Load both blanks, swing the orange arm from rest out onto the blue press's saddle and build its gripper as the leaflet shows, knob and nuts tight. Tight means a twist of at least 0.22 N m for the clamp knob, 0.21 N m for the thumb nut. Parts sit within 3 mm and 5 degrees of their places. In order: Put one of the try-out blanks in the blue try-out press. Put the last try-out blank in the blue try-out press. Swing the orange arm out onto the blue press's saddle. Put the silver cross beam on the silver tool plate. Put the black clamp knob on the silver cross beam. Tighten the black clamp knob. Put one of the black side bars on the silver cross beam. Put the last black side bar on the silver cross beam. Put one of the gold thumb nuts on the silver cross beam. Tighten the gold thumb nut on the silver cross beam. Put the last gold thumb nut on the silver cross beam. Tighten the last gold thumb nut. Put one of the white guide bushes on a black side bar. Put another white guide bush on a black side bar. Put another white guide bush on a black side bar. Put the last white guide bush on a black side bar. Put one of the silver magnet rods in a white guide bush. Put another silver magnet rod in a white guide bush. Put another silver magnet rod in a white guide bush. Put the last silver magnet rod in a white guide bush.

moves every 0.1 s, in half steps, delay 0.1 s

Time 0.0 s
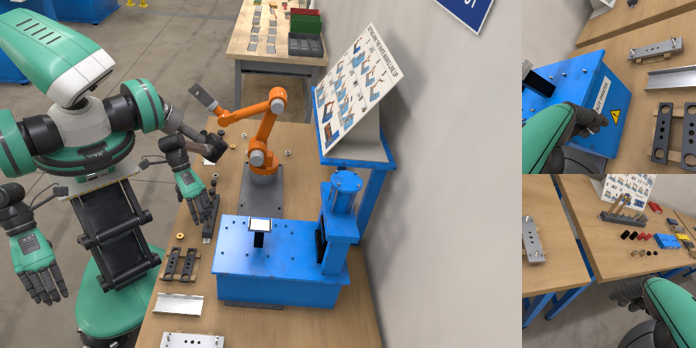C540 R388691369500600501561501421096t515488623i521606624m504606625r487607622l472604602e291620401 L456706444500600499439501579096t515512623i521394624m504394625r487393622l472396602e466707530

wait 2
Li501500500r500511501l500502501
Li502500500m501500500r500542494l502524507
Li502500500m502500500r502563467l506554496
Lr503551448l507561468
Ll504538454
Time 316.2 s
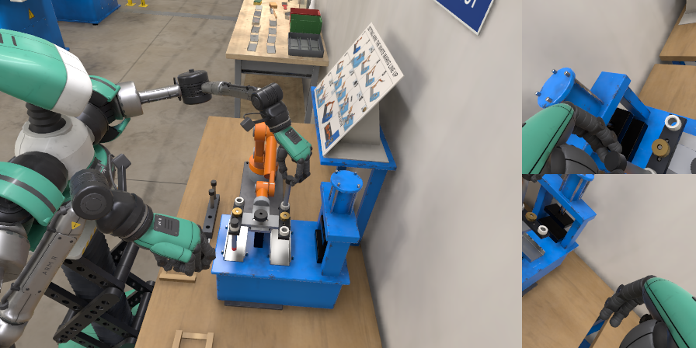C540 R474635343500600500599500514038t515521624i524573625m507573626r490540566l479539560e403645299 L529654425501600499421501561014t515468624i524439626m507440625r490457556l478458551e457629502

L500586503e498534514
L498576501e497526512
L497560500
L497534500
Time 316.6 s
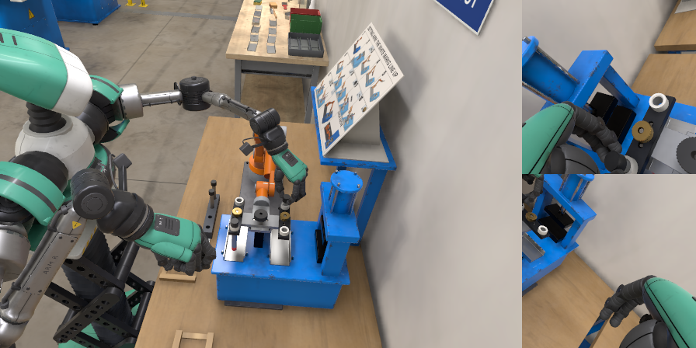C540 R474635343500600500599500514038t515521624i524573625m507573626r490540566l479539560e403644299 L529671425501600499421501561014t515468624i524439626m507440625r490457556l478458551e457636505

hold
L500506500
hold
Lt501485495i498509497m500505498
L500502500t500495499i499503499m500502499
L500500500500500500500t500501500i500499500m500499500
Lt500501500i500499500m500499500
L500500500t500502500i500498500m500498500
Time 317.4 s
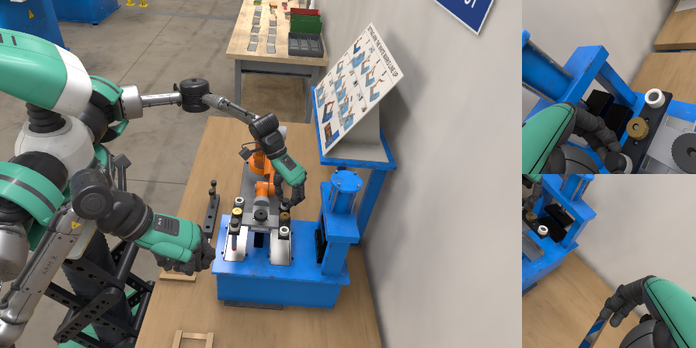C540 R474635343500600500599500514038t515521624i524573625m507573626r490540566l479539560e403644299 L529673425501600498421502561017t515470625i524438626m506440625r490457556l478458551e456638506

L500498500t500502500i500498500m500497500
Lt500505500i500494500m500493501r500501501l500501501
L500494500r500501502
L500486500t500502499i500497499r500502506l501502505
L500462500t501500500r500501504l500501503
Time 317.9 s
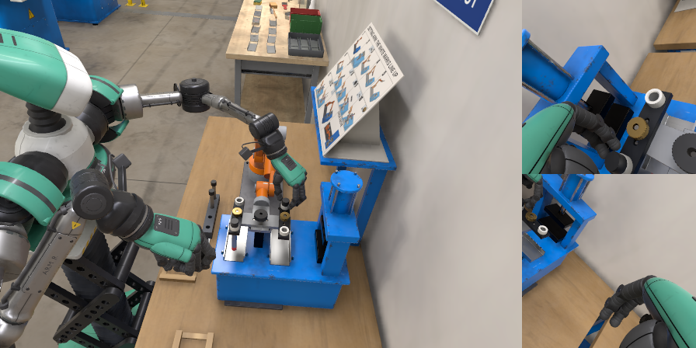C540 R474635343500600500599500514038t515521624i524573625m507573626r490540566l479539560e403644299 L529673425501600498421502561027t515474625i524432626m506434625r490458557l478459551e456638506

L494440505499502498500m500499500l501502506
L465452523500508500500r500502503
L435480543500514500500r500502503l501501504
L419510555500518500500r500501503e459508580
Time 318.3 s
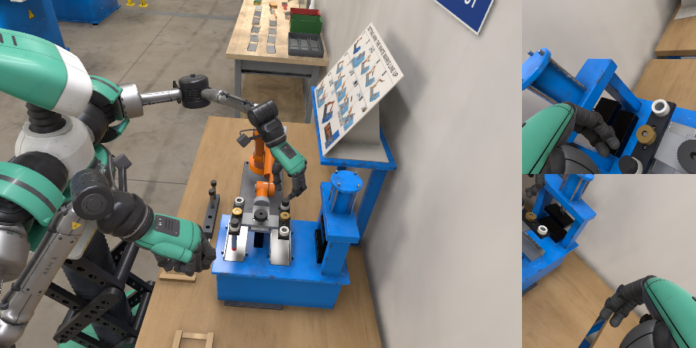C540 R474635342500600500599500514038t515521624i524573625m507573626r490540566l479539560e403644299 L526664427501600498422502563028t515474624i524432625m506432626r490460562l479461557e455635509

L414528558501520502500t499500500
L411536558501520502500r500499501
L411538555501520502500r500499501
L413540557500520503500r500499501
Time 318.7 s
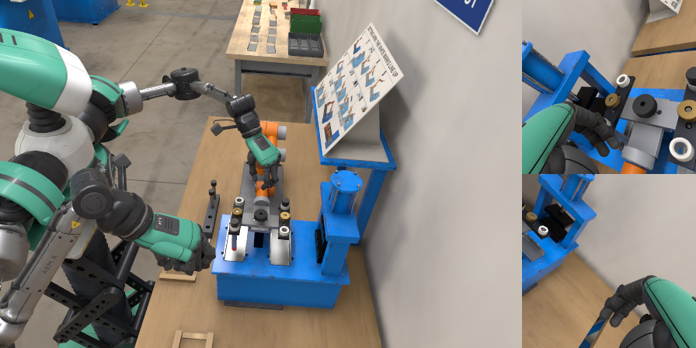C540 R474635343500600500599500514038t515521624i524573625m507573626r490540566l479539560e403644299 L508668439502600498432503573028t515474625i524432625m506432626r490461564l479461559e444638526

L415542560500520503500r500500501
L421546565501520502500
L427552569502520503500
L435558570502522503500
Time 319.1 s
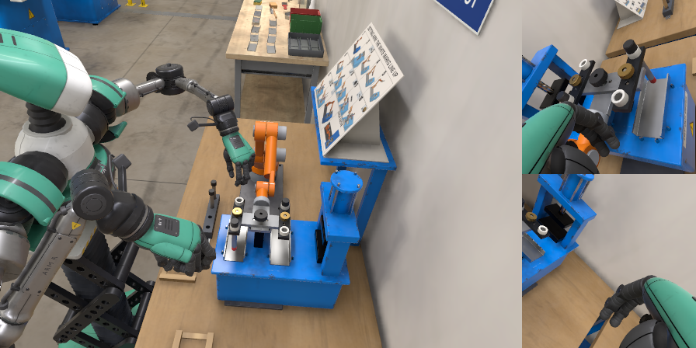C540 R474635343500600500599500514038t515521624i524573625m507573626r490540566l479539560e403644299 L490677452502600499443502582028t515474625i524432625m506432626r490460566l479461559e428641541

L442562573501522502500
L451566576500520503500
L457568576500520503500
L460570577501520502500
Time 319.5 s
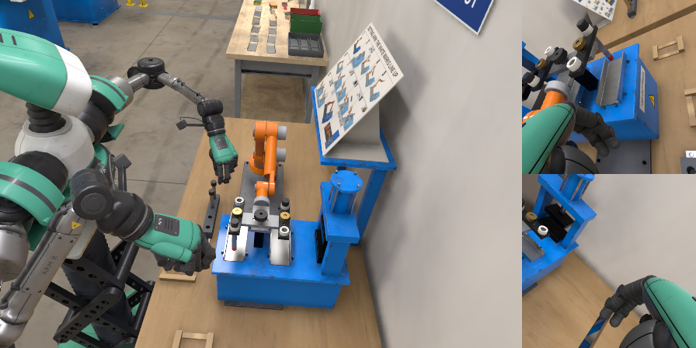C540 R474635343500600500599500514038t515521624i524573625m507573626r490540566l479539560e403644299 L478690468501600499456501590028t515474625i524432625m506432626r490460566l479461559e409641550

L464570573500518500500
L476566552500512500500
L487556527501506502500
L495532511
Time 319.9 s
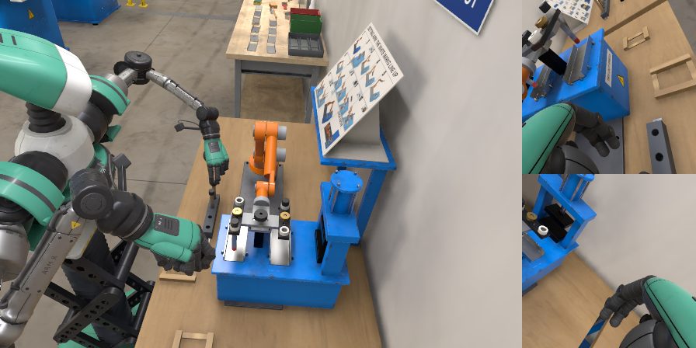C540 R474635343500600500599500514038t515521624i524573625m507573626r490540566l479539560e403644299 L470705482501600499468501595028t515474625i524432625m506432626r490460566l479461559e398638552

L498510501
L500500500502502499500
hold
L500498500500500500500
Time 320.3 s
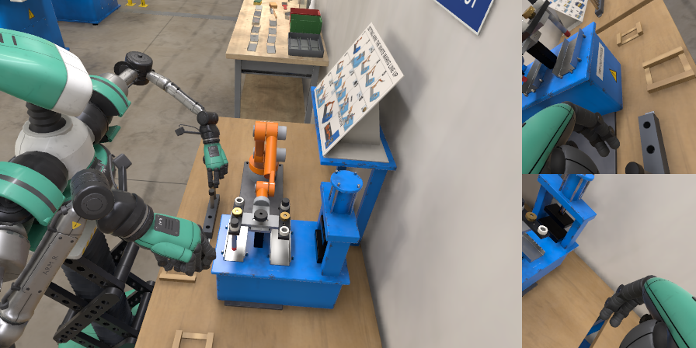C540 R474635343500600500599500514038t515521624i524573625m507573626r490540566l479539560e403644299 L470710483500600500469500595028t515474625i524432625m506432626r490460566l479461559e398639552

L500504500
L500528500
L498554501
L498556501
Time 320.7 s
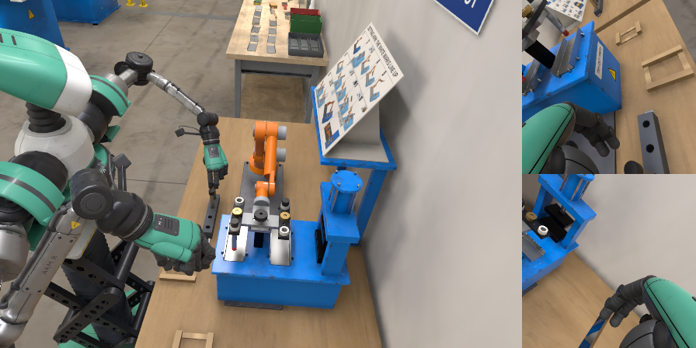C540 R474635343500600500599500514038t515521624i524573625m507573626r490540566l479539560e403644299 L470712483500600500469500595028t515474625i524432625m506432626r490460566l479461559e399639552

L500544500
L500522500500498500500
hold
hold
